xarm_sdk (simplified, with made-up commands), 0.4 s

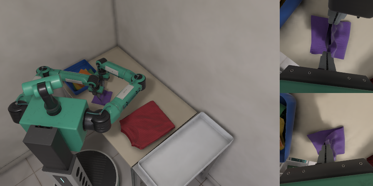R 571 -105 89, -29 3 -96, -12 -99 0, 2. L 473 -92 78, 10 -1 -99, -12 -99 0, 2. Base. Camera -588 -564 1543, 61 8 -79, 13 -99 0
right.set_servo_cartesian([571.0, -104.6, 89.0, 180.0, 17.0, -6.7])
right.set_gripper_position(13)
left.set_servo_cartesian([472.5, -92.4, 78.1, 180.0, -6.0, -7.0])
left.set_gripper_position(16)
base.move(0.0, 0.0, 0.0)

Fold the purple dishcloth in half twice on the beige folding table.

right.set_servo_cartesian([575.5, -70.6, 89.6, 179.7, 16.8, -3.3])
right.set_gripper_position(0)
left.set_servo_cartesian([477.2, -63.8, 77.5, 180.0, -6.0, -3.6])
left.set_gripper_position(22)
base.move(0.0, 0.1, -3.0)
